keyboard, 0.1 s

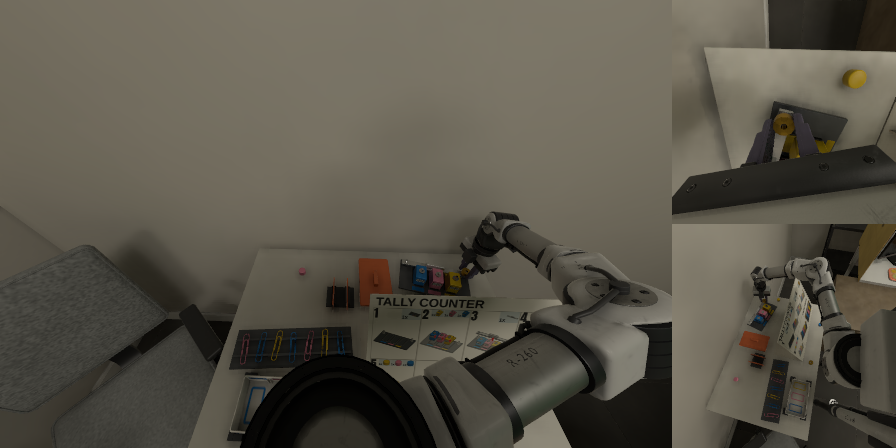R 442 649 422, 0 100 0, 21 0 -98, 27. Base. Camera 692, 0 71 71, 100 0 0

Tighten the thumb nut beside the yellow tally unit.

> z15
